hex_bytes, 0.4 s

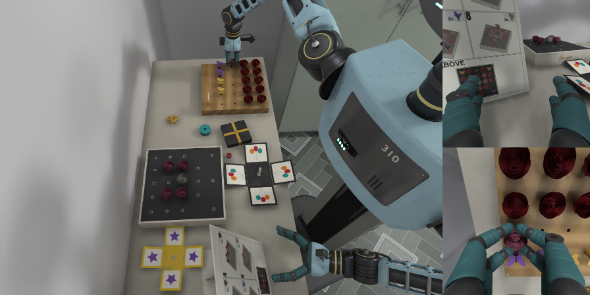R 42 816 950, 0 100 0, 5 0 -100, 3, tips 20 -12 130, 19 7 129, -19 12 130, -19 -8 129. L 162 826 154, -95 26 19, 20 0 98, 112, tips 19 66 131, 19 -66 131, -19 -66 131, -19 66 131. Base. Camera 1642, 0 85 53, 100 1 0

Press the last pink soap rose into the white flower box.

7F9867578800800800FFF800800800800800800800800800800800800800800800800800800000800800800800800800800800800800800800800800800
